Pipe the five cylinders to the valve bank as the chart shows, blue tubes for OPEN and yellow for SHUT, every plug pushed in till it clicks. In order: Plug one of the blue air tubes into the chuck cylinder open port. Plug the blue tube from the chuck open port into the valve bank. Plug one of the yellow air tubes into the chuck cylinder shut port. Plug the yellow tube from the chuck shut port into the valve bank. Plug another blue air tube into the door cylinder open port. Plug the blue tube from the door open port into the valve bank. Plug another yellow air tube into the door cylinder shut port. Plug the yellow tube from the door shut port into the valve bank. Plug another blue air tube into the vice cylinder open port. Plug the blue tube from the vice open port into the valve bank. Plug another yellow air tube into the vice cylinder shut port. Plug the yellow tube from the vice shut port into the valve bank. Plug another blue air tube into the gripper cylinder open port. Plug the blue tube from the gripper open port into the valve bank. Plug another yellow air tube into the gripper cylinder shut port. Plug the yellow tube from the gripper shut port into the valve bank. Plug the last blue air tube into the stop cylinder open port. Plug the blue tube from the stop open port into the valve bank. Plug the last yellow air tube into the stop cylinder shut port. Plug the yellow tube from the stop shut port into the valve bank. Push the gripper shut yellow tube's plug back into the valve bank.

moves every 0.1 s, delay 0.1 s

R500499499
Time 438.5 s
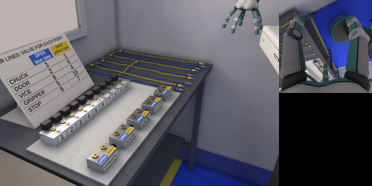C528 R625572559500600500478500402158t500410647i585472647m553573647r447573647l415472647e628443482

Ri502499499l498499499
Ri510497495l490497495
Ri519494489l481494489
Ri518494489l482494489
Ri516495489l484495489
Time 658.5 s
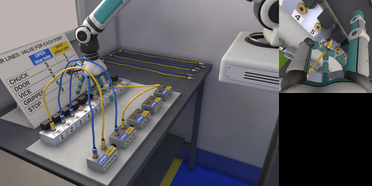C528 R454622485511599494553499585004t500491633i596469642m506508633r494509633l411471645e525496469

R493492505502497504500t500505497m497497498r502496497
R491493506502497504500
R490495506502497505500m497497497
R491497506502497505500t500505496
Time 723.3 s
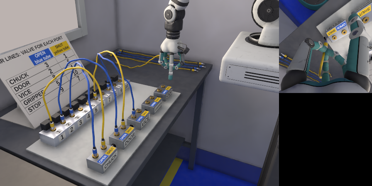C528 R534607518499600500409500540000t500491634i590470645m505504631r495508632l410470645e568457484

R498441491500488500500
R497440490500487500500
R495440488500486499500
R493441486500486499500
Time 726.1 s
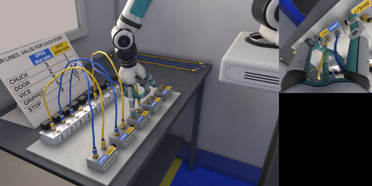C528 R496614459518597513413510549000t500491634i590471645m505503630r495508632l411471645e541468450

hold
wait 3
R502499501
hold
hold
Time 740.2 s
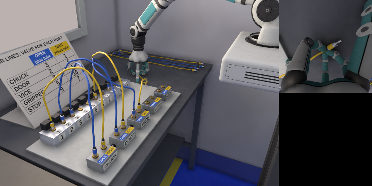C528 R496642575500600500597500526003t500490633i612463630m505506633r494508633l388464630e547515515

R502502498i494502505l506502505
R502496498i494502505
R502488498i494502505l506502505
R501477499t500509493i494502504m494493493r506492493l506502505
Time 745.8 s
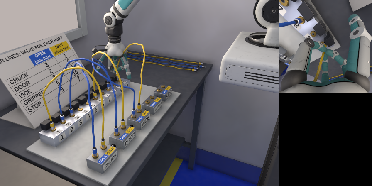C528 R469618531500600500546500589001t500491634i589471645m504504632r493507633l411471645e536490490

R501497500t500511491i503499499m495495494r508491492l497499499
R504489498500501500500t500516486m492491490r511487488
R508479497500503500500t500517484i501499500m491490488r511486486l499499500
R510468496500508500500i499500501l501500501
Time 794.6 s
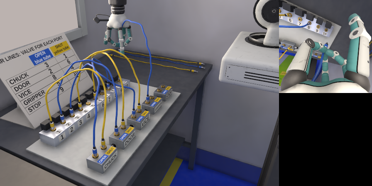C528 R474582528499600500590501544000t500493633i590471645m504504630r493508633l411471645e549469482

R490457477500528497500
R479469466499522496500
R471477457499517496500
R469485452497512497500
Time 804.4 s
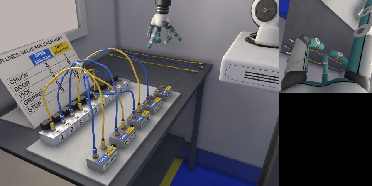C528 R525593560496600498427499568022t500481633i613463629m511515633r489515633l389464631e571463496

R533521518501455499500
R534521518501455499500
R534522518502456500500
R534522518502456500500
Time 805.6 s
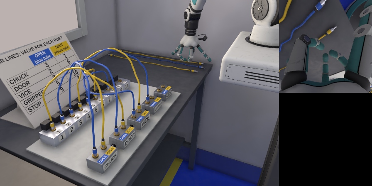C528 R567627584499600499447499415022t500481633i613463629m511515633r489515633l389464631e584483521

R505506501
hold
R501499498
hold
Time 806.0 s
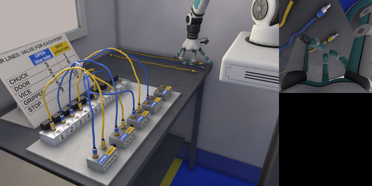C528 R570630586500600500448500415022t500481633i613463629m511515633r489515633l389464631e585488524

hold
R500499499
hold
R499499498
R499499497
hold
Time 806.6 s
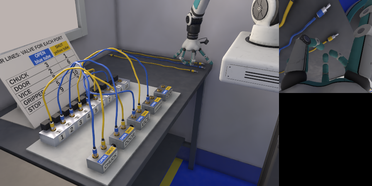C528 R569630586500600500448500415022t500481633i613463629m511515633r489515633l389464631e585488524

hold
hold
R501513499500499499500
R502525498500498499500
R501525498
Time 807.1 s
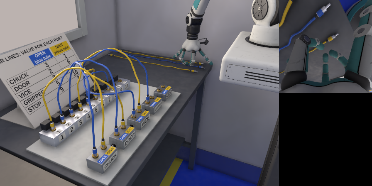C528 R570633585500600500448500415022t500481633i613463629m511515633r489515633l389464631e585489525

R501517499
R501512498
R501507498
R500503499
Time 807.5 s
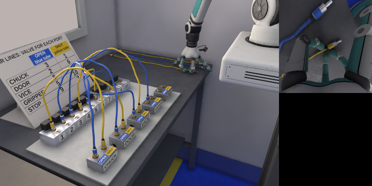C528 R570642585501600500449500414022t500481633i613463629m511515633r489515633l389464631e584496528

R500501499
R500501499500499500500
hold
Rr500500501
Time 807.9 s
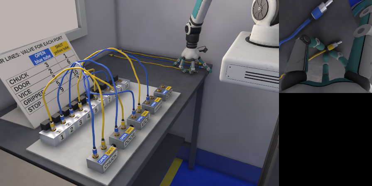C528 R570643585500600500450500414021t500482632i613463629m511515632r489515632l389464631e584497528

Rm500501501
Rt500501501m499499501r500499501
Rt500504500m497497500r502496500
Rt500504500m497496500
Rt500505500m497496500r503496500
Rt500504501m497497501r502497501
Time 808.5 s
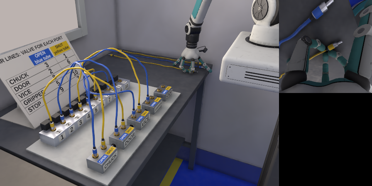C528 R570643585500600500450500413013t500486632i613463629m508511632r491512632l389464631e584497528

Rt500504501m498497501r502497501
Rt500504501m497497501r502497501
Rt500505500m497496500r503496500
Rt500505500m496495501r503496500
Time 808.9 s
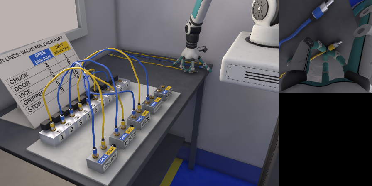C528 R570642585500600500450500413006t500490633i613463629m506509633r493509633l389464631e584497528

Rt500501499m499499499r502498499
Rt500505496i499501501m497496496r504496496l500500499
Rt500509493i496502504m494493493r506493493l503501502
R501501499t500512491i493502506m493491492r507491492l505502505
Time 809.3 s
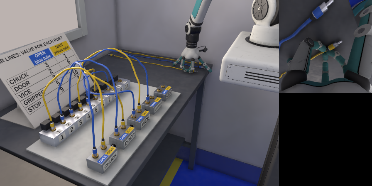C528 R570642585500600500450500413004t500491633i612464630m506507633r493508633l390464632e584496528

R501495498i494502505l505502504
R501487498i494502505l506502505
R501476499t500509493i494502505m494492493r506492493l506501504
R500470498500501500500t500507495i494502505m495495495r505494495l506502504
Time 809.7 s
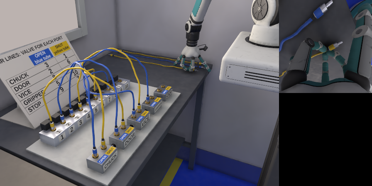C528 R570639585500600500450500413003t500492633i605466636m506507633r493508633l397467637e584494527

R498468493501504501500t500506496m496495496r504495496
R494469486501509501500l505502503
R488476475501518502500l505501503
R483486465502526503500r505494495
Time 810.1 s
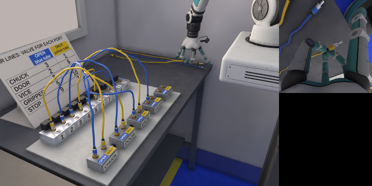C528 R568626581499600501441500419004t500491634i600468640m506508634r493508634l403469641e585483521

R480494458504531503500t500508494m495494494l503501502
R478498454504533503500t500509493m494493493r506493493
R480500459504529503500m494492493r506492493
R485500468503523502500t500510492m493491492r507491492
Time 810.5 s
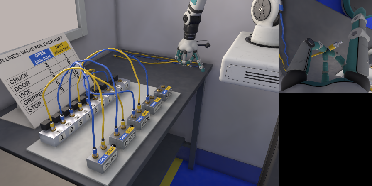C528 R559624563497600508411501455003t500491633i600468640m506508634r493508634l406470644e580473512

R488500473502520501500t500511491
R488500475502519501500l500500499
R488499476503518501500
R490499477502516501500l501500500
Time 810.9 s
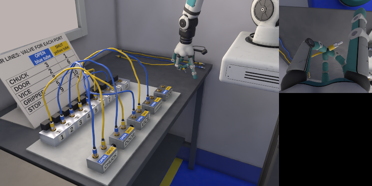C528 R553624551498599513401501484003t500492633i600468640m506507634r494508634l407470644e574469506

R491500479502515500500l504501502
R491500480502515500500
R490500480502515500500t500509493m494492493r506492493
R491500478502516500500t500511491m493491492r507491492
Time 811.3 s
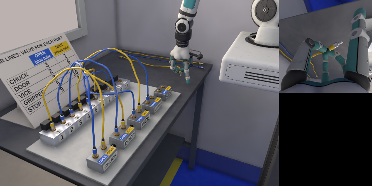C528 R548624542502599517400500507003t500492633i600468640m506507634r494508634l410471645e569468501

R489500476503518500500
R488500474503519499500
R487500474503520499500
R489500477503518500500
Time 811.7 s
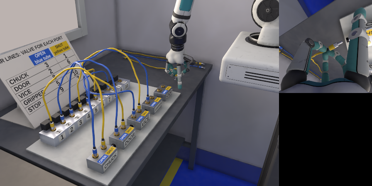C528 R543624532508598520406501533003t500492633i600468640m506507634r494508634l411471645e563467495

R495500487501510500500
R499500496
Rt500509493m494493493r506492493
Rt500506495m496495495r504495495
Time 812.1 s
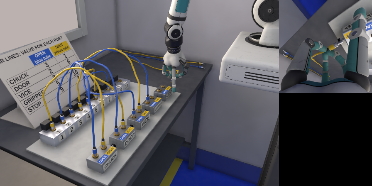C528 R540624527511597521411500545003t500492633i600468640m506507634r494508634l411471645e558467491

R502499500500501500500t500506496m496495496r504495496
hold
hold
hold
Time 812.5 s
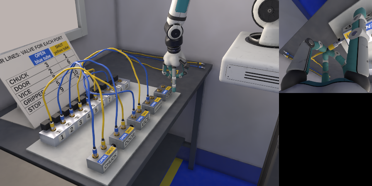C528 R541624527511597520411501546004t500491634i600468640m506507634r494509634l411471645e558467491

hold
R501500500
R502500501
hold
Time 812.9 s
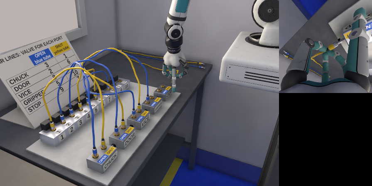C528 R541624527511597520411501546004t500491634i600468640m506507634r494509634l411471645e558467491

R501499500
hold
hold
R501505500501501500500t500506496m496496496
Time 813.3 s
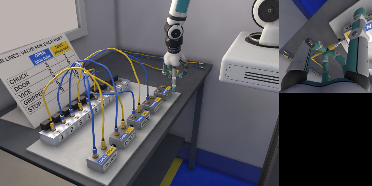C528 R541624527511597520411501546004t500491634i600468640m506507634r494509634l411471645e559467491

R501514500502503500500t500505496i501500499r503495496l498500499
R501517500502503501500i502499499l497499498
R501512500l496499498
R500506497r503496496l495498497
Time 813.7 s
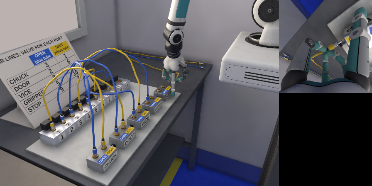C528 R541630527511597522413499549004t500491634i601467639m506507634r494509634l409471644e555471494

R498502493i502499498
R497498493l496499498
R498495496499500500500i504499497m497496497
R498494497497500501500
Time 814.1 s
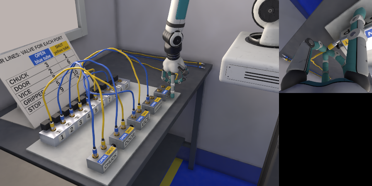C528 R540631526511597522413499549004t500491634i600467640m506508634r493509634l404469642e554472493

R498492497496499502500i504499497m496496496r504495496
R497490497496499502500i502500499m496495496l503501501
R495489495495499503500t500506495i500500499m496495495r504494496l504501502
R494489494494499503500t500507495i499500500l505501503
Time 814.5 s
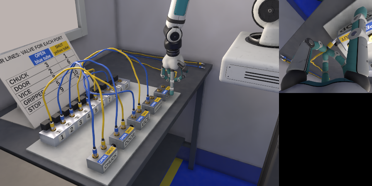C528 R538627524509598517412500548003t500491634i601467639m506508634r494508634l405469642e556469492

R494490493494499503500i498500501m496495495l504501502
R494492491494499503500t500508494i494502504r504495496l504501502
R495493490494500503500i493502504
R495495489493500504500i495502503
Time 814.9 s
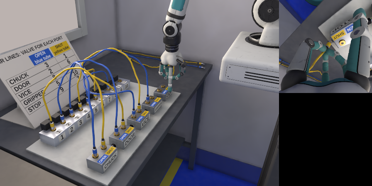C528 R535623521504600508412500547003t500491635i597468641m506506633r494508633l410471645e559466491

R494497488493499504500i497501501m496496496
R496498491495499503500i497501501
R499499495t500508493i497501501r504494496
Ri497501501m496498497
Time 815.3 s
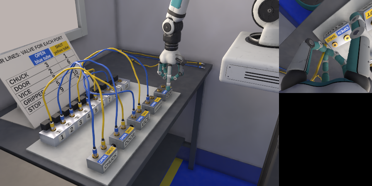C528 R533622516500600500411500546001t500491634i592470644m505503631r494508633l410471645e560465490

Rt500507494i498501501
hold
Rt500511490i502499499m495495494r507491492l498499499
Rt500516485i503499499m492492490r510487488l497499499
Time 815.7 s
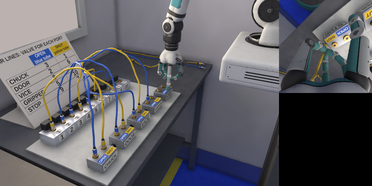C528 R533622516500600500411500546000t500491634i590471645m504503631r494508633l410471645e560465490

R502494502t500517483i501500499m491491489r510486487l499500499
R504485505500499500500i499500500l501501500
R505474507500497500500i498501501l502501501
R505465505500494500500
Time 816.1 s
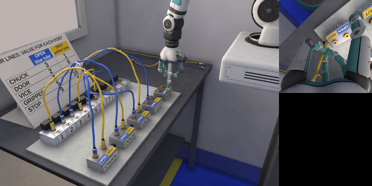C528 R534618518500600500411500545000t500493633i590471644m504502631r494508632l410471644e563463489

R505456503500490500500l501500501
R504447501500487500500
R503442499500485500500
R502440497500484499500i499500500
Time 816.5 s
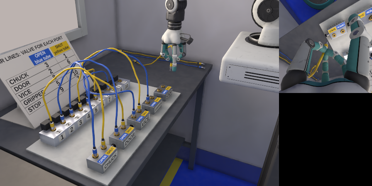C528 R535597519499600500405499530000t500492633i590471645m504502631r494507632l410471645e574452479

R499440494500484499500
R496441489500485500500
R493444484500486500500
R490446479500486499500
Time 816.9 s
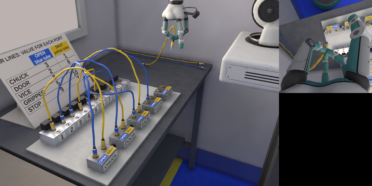C528 R534571515499600501400499506000t500493633i589471645m504502631r494507632l410471645e589444463

R489458478500488499500
R489476481501491499500
R491502486503495499500
R494528491504499498500
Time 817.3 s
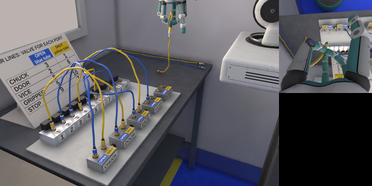C528 R529556506501600503400501490000t500493633i589471645m504502631r494507632l411471645e599442452

R495546494505501498500
R496556496506502498500
R497559496507503498500
R497560496507504498500
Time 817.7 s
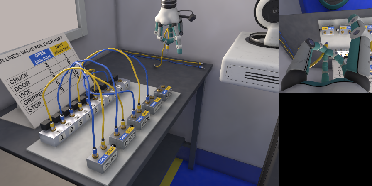C528 R527578504505599511400506492000t500493633i589471645m504502631r494507632l411471645e589444458

R494555492506507498500
R488547486505512499500
R480535478504519500500
R472523471502527500500
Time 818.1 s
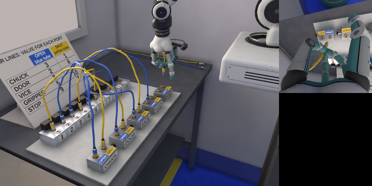C528 R523601499511598518401509508000t500493633i589471645m504502631r494507632l411471645e567451466

R471516470501528500500
R476515474500524500500
R485516483499516501500
R494517492499508501500
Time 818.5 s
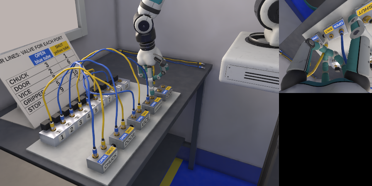C528 R511609487518597515411509544000t500493633i589471645m504502631r494508632l411471645e552460464

R499514498
R501507500500501500500
hold
hold
